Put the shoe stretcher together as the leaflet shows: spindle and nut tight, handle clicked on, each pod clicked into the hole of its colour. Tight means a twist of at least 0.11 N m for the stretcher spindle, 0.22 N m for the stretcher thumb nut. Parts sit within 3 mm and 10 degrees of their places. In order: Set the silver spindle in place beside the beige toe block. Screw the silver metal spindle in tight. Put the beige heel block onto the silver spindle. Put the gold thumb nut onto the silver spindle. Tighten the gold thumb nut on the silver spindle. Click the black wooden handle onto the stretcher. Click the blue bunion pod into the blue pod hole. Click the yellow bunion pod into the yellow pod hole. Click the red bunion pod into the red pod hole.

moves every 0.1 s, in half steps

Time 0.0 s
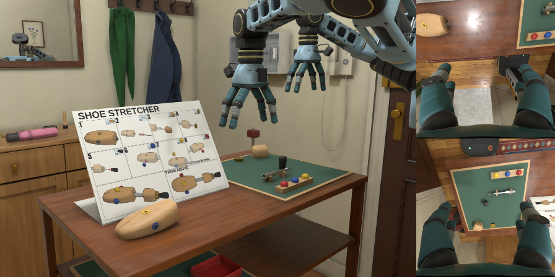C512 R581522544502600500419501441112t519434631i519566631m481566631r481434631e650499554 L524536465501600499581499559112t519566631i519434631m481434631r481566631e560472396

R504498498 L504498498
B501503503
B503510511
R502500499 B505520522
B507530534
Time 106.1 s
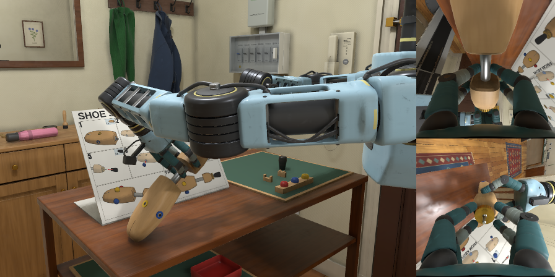C512 R500550465441565453437426477028t519478632i519522631m481522631r481478631e584526544 L486564454556576534442506581012t519513630i519486631m481468631r481531631e501525380

R496502498497502497500
R496502498493506495500t500506500i500496500m500495500
R497502500489510491500t499500500i500496500m500496500r500502500
R497502500480522483500t500499500i500496500m500496500r500499500
R497502500466536474500i500496500m500495500
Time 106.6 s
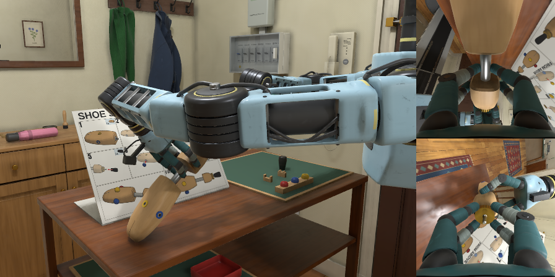C512 R500550464441565452431428488018t518482631i519516631m481515631r481481631e584526544 L486563454556576534442506581012t519513630i519486631m481468631r481531631e501525380

R497504500449556460500i500496500m500495500
R497504500433572447500i500496500m500501500
R496504498422582438500i500496500
R496504498418586433500i500496500
R494504500417588432500t500505499i500494498m500489497r500508498
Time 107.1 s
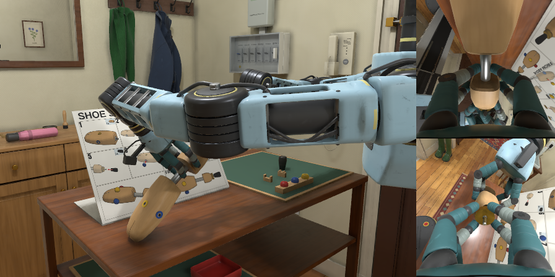C512 R500550465441564451422469554012t519482631i519510631m481517632r481480631e584529544 L486564454556576534442506582012t519513630i519486631m481468631r481531631e501525380

R494504500418588433500t500510496i500488494m500481493r500516494
R496504498418590433500t500514495i500483491m500475489r500522491
R497502500418590433500t500510495
R497502500415590433500
R497502500417590435500
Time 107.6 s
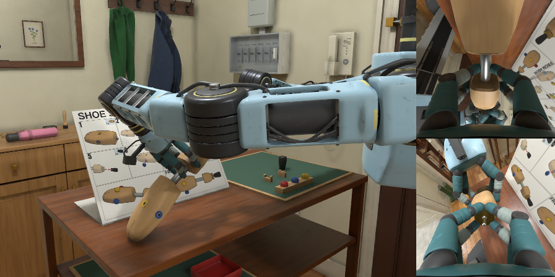C512 R499551466440564452473541587000t519491628i519506629m481514631r481482631e584534542 L486564453556576534443506582012t519513630i519486631m481468631r481531631e501525380

R497502500417590435500t499505498
R499502498418588433500
R499502498417588435500e509512498
R496500498417590435500 Lt500483493m500533488
R496500498417590435500
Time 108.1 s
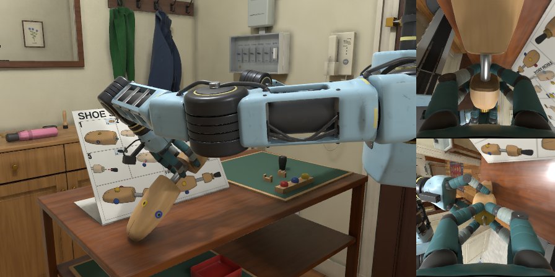C512 R499551466439563452547578542000t519491628i519506629m481514631r481482631e584538541 L485563453556576534443506582012t519513630i519486631m481468631r481530631e501525380

R496500498417590432500
R496500498417590432500
R496500498418590433500
R496500498418590433500
R496500498418590433500
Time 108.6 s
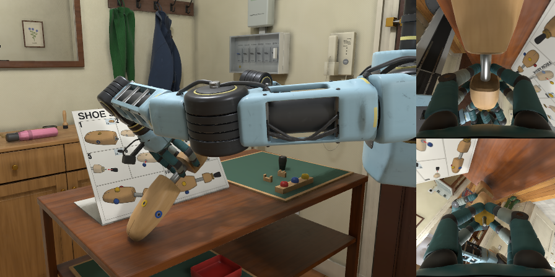C512 R500552466439564453579546459000t519491628i519506629m481514631r481482630e584543539 L485563453556576534442506582012t519514631i519486631m481468631r481531631e501524380

R494502500417590435500
R494502500418590433500
R494502500418588433500
R494502500418588433500e502524487
R494502500417588432500
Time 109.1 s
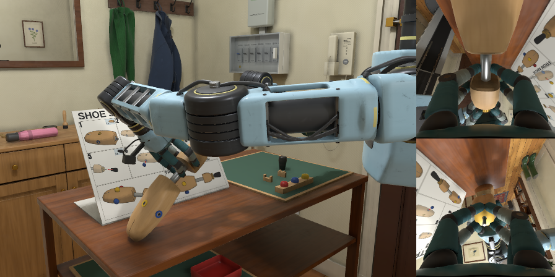C512 R501552465439565454540475412000t519491628i519506629m481514631r481482630e584549535 L485563454556576534442506581011t519514631i519486630m481468631r481531631e501524380

R494502500419588435500
R494502500432574443500
R493502501449558457500
R494502500469534474500
hold
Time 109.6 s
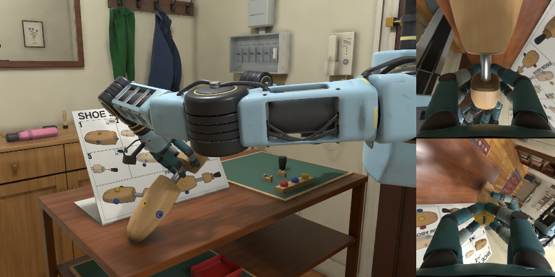C512 R500551464440565453488435425000t519490628i519506629m481514631r481482630e583554532 L485563454556576534442506581011t519514631i519486630m481469631r481531631e502525380

hold
R494502500499500498500
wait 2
Rt500504499i500490494m500481491r500518493 Li501526487m501531489
R496502501504496502500t500497501i500500499m500491496r500510497
R496504501515484511500t499490503i500512502m500504500r500500499
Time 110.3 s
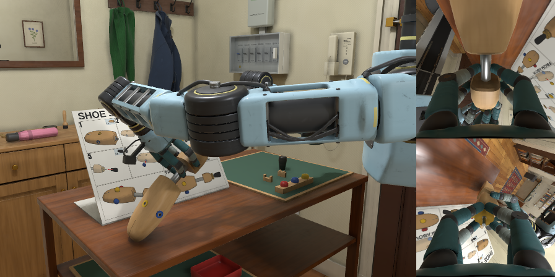C512 R500551464440565453487434426001t519490628i519507629m481514631r481482631e583555531 L485563454556576534442506581012t519514631i519486631m481469631r481531631e502525380

R494504500527470522500t499488502i500515502m500508500r500496500
R494502500550448539500t499488502i500516502m500508500
R494502500567430553500t500494501i500513501m500507500r500496501
R494502500578416562500t500499501i500505501m500503500r500498501
R496502501583410565500t500501500i500500501
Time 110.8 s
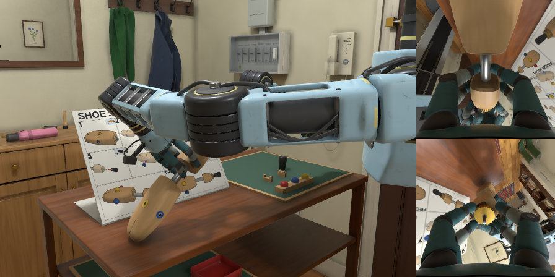C512 R500552465439565454531466411031t518477631i519524631m481523631r481477631e583551534 L486564454556576534442506581012t519514631i519486631m481468631r481531631e502525380

R497502500585408567500i500498500m500499500r500501500
R497502500586408568500r500501500
R497502500586408568500
R497502500586408568500
R497502500585410567500
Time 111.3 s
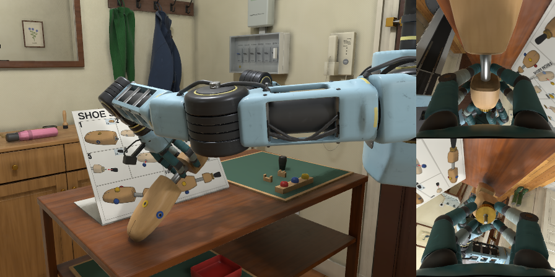C512 R500552465439564454576533444028t518478631i519522631m481522631r481478631e583544538 L486563454556576534442506581012t519514631i519486631m481468631r481531631e502525380

R497502500585410567500
R496502501583408568500
R497504500585408567500
R497502500586408568500e509462519
R497502500586410568500
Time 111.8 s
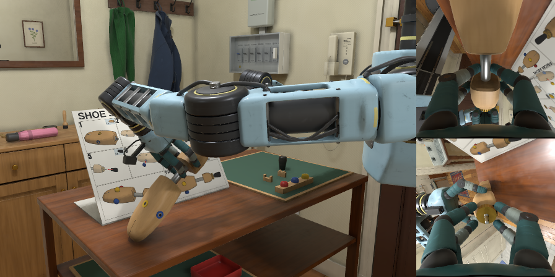C512 R499551466439563453552577536028t518478631i519522631m481522631r481478631e584539540 L486564454556576534442506581012t519514631i519486631m481468631r481531631e502525380

R496502501585408570500
R496502501585408567500
R496504501585408567500
R494504500585408567500
R496504498583408568500
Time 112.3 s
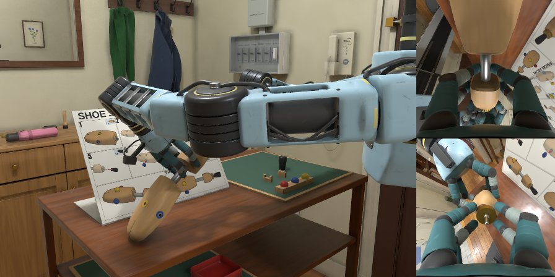C512 R499551465440563452477544587028t518478631i519522631m481522631r481478631e584534542 L486564454556576534442506581012t519514631i519486631m481468631r481531631e501525380

R496504498585408567500
R497502500586408568500
R497502500586408568500
R496502501585408570500 Lt499483492i501527486m501532489r501467487
R496502501583408568500
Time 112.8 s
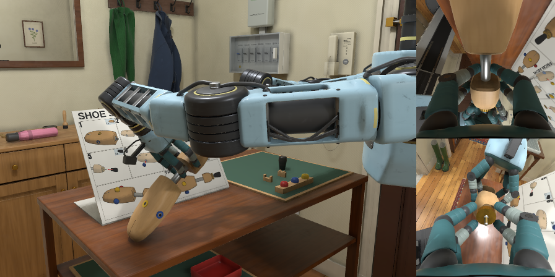C512 R499551465441564452423471556028t518478631i519522631m481522631r481478631e584530543 L486564454556576534442506581012t519514631i519486631m481468631r481531631e501525380

R494502500585408567500
R496502498583412565500e508470509
R496502498569428554500
R496502498550448539500
R497502500527470522500
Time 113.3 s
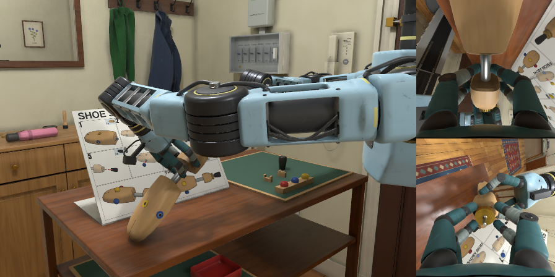C512 R500551464440565453433427484028t518478631i519522631m481522631r481478631e584526544 L486564454556576534442506581011t518513631i519486631m481468631r481531631e501525380

hold
hold
hold
hold
Rt500505500i500495500m500495500r500505500
R494502500497502497500
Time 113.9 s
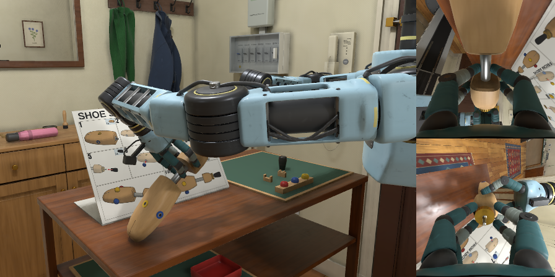C512 R500551464441565452438425477024t518480631i519520631m481520631r481480631e584525544 L486564454556576534442506581011t518513630i519486631m481468631r481531631e501525380

R496504501496506495500i500495500m500495500r500505500
R496504501491510492500t500505500i500495500m500495500r500500499
R497502500485518486500t500505500i500495500m500495500
R496502498477524480500t501500500i500495500m500500499r500499500
R496502498468534472500t500499500i500495500
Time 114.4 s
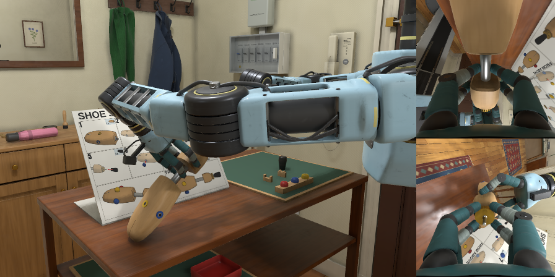C512 R500551464441565452430429491013t519484631i519514631m481517631r481480631e584526544 L486564454556576534442506581011t518513630i519486631m481468631r481531631e501525380

R496502498460542469500i500495500m500501500
R496502498456548464500t500503499i500497499m500495499r500504499
R497502500453552461500t500509497i500490495m500487496r500512496
R497504500453552461500t500513495i500483491m500480492r500520492
R496504501450552461500t500509497i500488494m500485494r500515495
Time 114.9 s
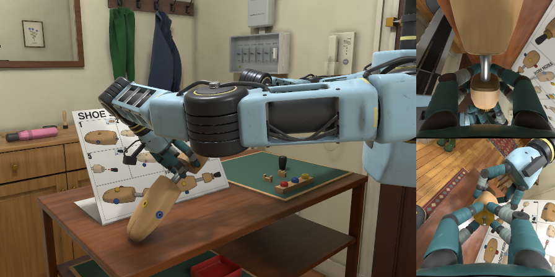C512 R499550464441565452419450532003t519489630i519509630m481515631r481482631e584528543 L486564454556576534442507581011t518513630i519486631m481468631r481531631e502525380

R497502503452552463500t500507497i500487494m500484493r500516494
R498502501452552463500t499507497i500486493m500482492r500518493
R497502500453552461500t499506497i500488494m500484493r500516494
R497502500453550461500t499507497i500486493m500482492r500518493
R497502500452550460500t499508496i500484492m500480491r500520492
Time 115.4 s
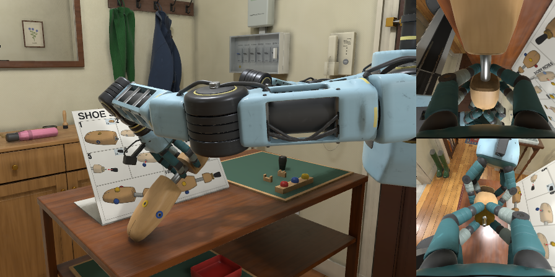C512 R499550465440564452433493574001t519491629i519508629m481515631r481482631e584531543 L486564454556576533443507582011t518513630i519486631m481468631r481531630e502525380

R497502500452550463500
R497502500452552463500
R499502498452552463500
R499502498452552460500e510504505
R499502498452552460500
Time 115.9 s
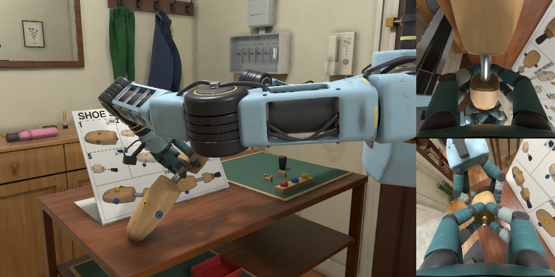C512 R499551465440564452467535588001t519491628i519508629m481515631r481482631e584533542 L486564453556576533443506582011t518513630i519486631m481468631r481531630e502525380

R499500498453550461500
R499500498452550463500
R499500498452552463500
R497500500452552463500
R497502500452552463500
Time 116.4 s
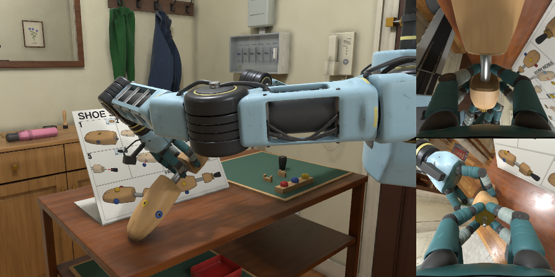C512 R499551466439563452511566574000t519491628i519508629m481515631r481483631e584536542 L486563453556576533443506582011t518513630i519486631m481468631r481530630e501525380

R496502498452550463500
R496502498452552463500
R496502498452552463500
R496500498452552460500
R497500500452550460500
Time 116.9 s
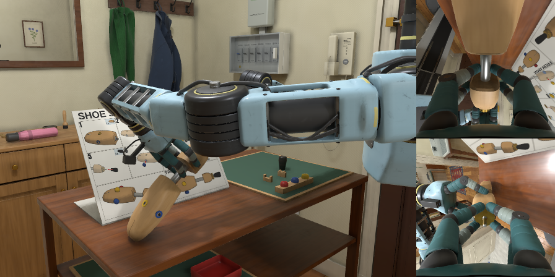C512 R499552466439563453552577537000t519491628i519508629m481515631r481483631e584539540 L486563453556576534443506582011t518513630i519486631m481468631r481530630e501525380

R496500498452550463500e507504502
R497502500452552463500
R497500500452552463500
R497500500453552461500
R497500500453552461500
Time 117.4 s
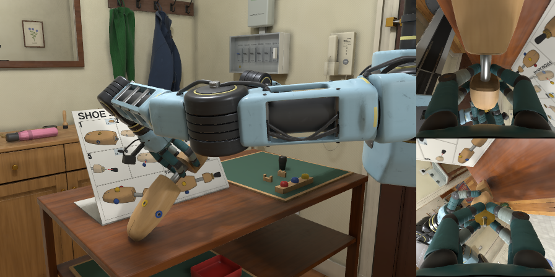C512 R500552466439563453574567493000t519491628i519508629m481515631r481483631e584541540 L485563453556576534443506582011t518513630i519486631m481468631r481531630e501524380

R497500500453552461500
R496500501453552461500
R496500501453550461500
R496500501452550460500
R496500501452552460500
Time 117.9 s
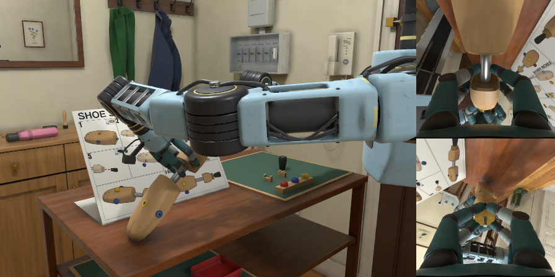C512 R500552465439564453577535447000t519491628i519508630m481515631r481483631e584544538 L485563454556576534442506582011t518514630i519486631m481468631r481531630e502524380

R496500501452552460500
R496500501453552461500
R497500500453552461500
R497500500453552461500 Lt501482492i499527486m499532489r499468488
R496502501453552461500
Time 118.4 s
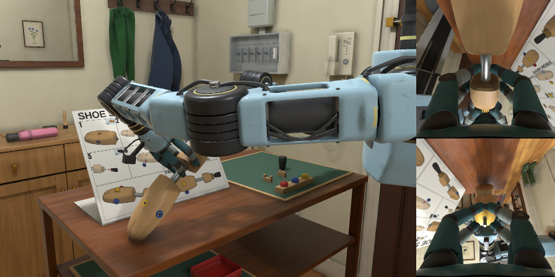C512 R500552465439565454552489415001t519491628i519508630m481515631r481483631e584548536 L485563454556575534442506581011t518514631i519486631m481468631r481531630e501524380

R496502501453552461500
R496502501453550461500
R496502501454548463500
R496502501466534474500
R496502501481520485500
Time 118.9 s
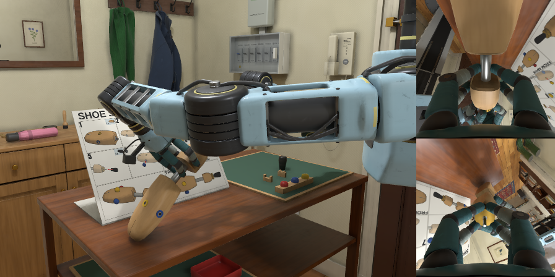C512 R500552465440565453520455413001t519491628i519508630m481515631r481483631e583552534 L485563454556576534442506581011t518514631i519486631m481468631r481531630e502524380

hold
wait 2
Li499527486m499532489r499467488
R496502501499502496500
R496502501495506494500e504492507
R494502500493508492500
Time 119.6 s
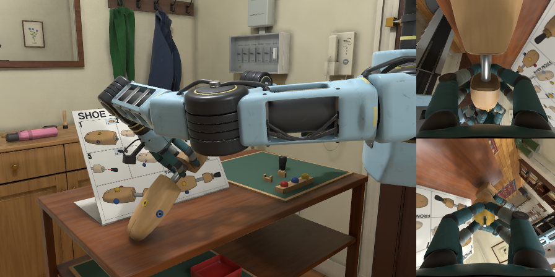C512 R500552465440565453514451414001t519491629i519508630m481515631r481483631e583552533 L485563454556576534442506582011t518514631i519486631m481468631r481531631e502524380

R494502500493510492500
R496502501493508492500
hold
hold
Li499526486m499532489r499467487
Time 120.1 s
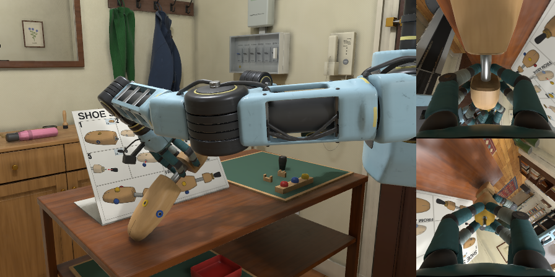C512 R500551464440565453508447416001t519491629i519508629m481515631r481483631e583552533 L485563454556576534442506582011t518514631i519487631m481468631r481531631e502524380

hold
Li499526486m499532489r499467487
Li499526486m499532489r499467487
Li499526486m499532489r499467487
Li499526486m499532489r499467487
R496502501499502498500 Li499526486m499532489r499467487
R496502501497504497500 Li499526486m499532489r499467487
R496502501496504495500 Li499526486m499532489r499467487
R496502501496504495500 Li499526486m499532489r499467487
Li499526486m499532489r499467487
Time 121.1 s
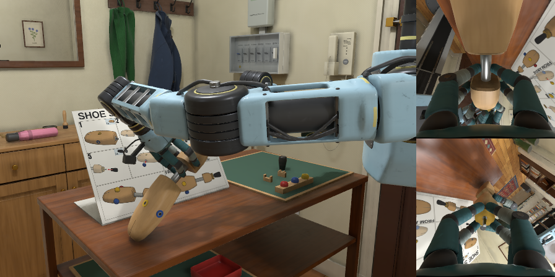C512 R500551464440565453506445416001t519491629i519508629m481515631r481483631e583552533 L485563454556576534442507582011t518514631i519487631m481468631r481531631e502524380

Li499526486m499531489r499467487
Li499526486m499531489r499467487
Li499526486m499531489r499467487
Li499526486m499531489r499467487
Li499526486m499531489r499467487
Li499526486m499531489r499467487
Li499526486m499531489r499467487
R496502501499502498500 Li499526486m499531489r499467487
R496502501496504495500 Li499526486m499531489r499467487
R496502501495506494500 Li499526486m499531489r499467487
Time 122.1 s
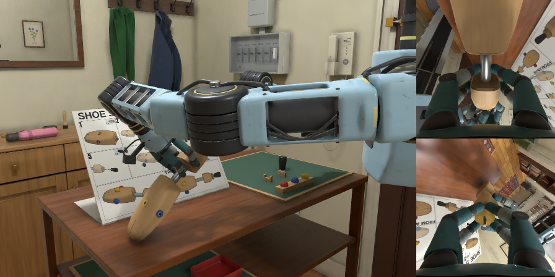C512 R500551464440565453504444417001t519491629i519508629m481515631r481483631e583552533 L485563454556576534442507582011t518514631i519487631m481469631r481531631e502524380

R496502501495506494500 Li499526486m499531489r499467487
Li499526486m499531489r499467487
R497502500497502497500 Li499526486m499531489r499467487
Li499526486m499531489r499467487
Li499526486m499531490r499467488
R496502501 Li499526486m499531490r499467488
Li499526486m499531489r499467487
Li499526486m499531489r499467487
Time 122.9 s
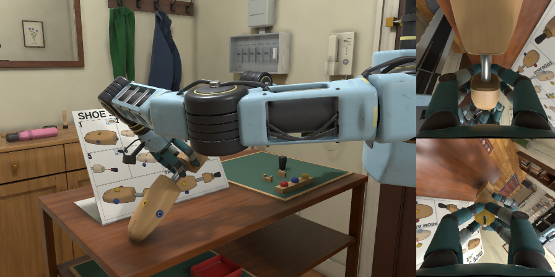C512 R500551464440565453501442419001t519491629i519508629m481515631r481483631e583553533 L485563454556576533443507582011t518514631i519487630m481469631r481531631e502524380

Li499526486m499531489r499467487
Rt500510496i500482490m500477489r500522490 Li499526486m498531490r499467488
R497502500499502498500t500512494i500479487m500474486r500525487 Li499526486m498531490r499467488
R497502500497504497500t499513494i500478487m500473486r500526487 Li499526486m498531490r499467487
R497502500495506494500 Li499526486m498531490r499467487
R497502500493508492500 Li499526486m498531490r499467487
R496502501492510491500 Li499526486m498531489r498467487
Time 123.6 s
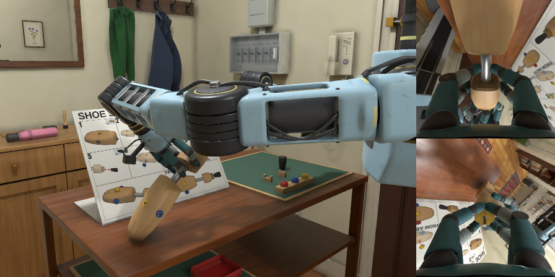C512 R500551464440565453497439420000t519492628i519507629m481514630r481483630e583553533 L485563454556576533443507582011t519514631i519487630m481469631r481531631e502524380

R496502501492510491500 Li499526486m498531489r498467487
Li499526486m498531489r498467487
R496502501496504495500 Li499526486m498531490r498466487
Li498526486m498531490r498466487
Li498526486m498531489r498466487
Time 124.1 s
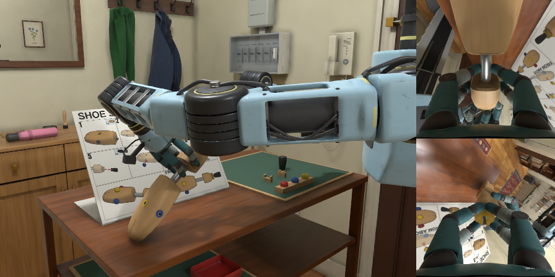C512 R500551464440565453492437423000t519491628i519507629m481514630r481483630e583554532 L485563454556576533443507582011t519514631i519487630m481469630r481531631e502524380

Li498526486m498531489r498466487
Li498526486m498531489r498466487
Li498526486m498531489r498466487
Li498526486m498531489r498466487
R505496509t499509495i500482489m500477488r500523489 Li498526486m498531490r498466487
R521480524t499497500i500498497m500491496r500509496 Li498526486m498531490r498466487
R539474554t499483502i500516501m500509500r500493500 Lt501481491i498526486m498531490r498466487
R556478592t499479503i500523502m500516501r500487501 Li498526486m498531490r498466487
R563498621t500482502i500522502r500484501 Li498526486m498531489r498467487
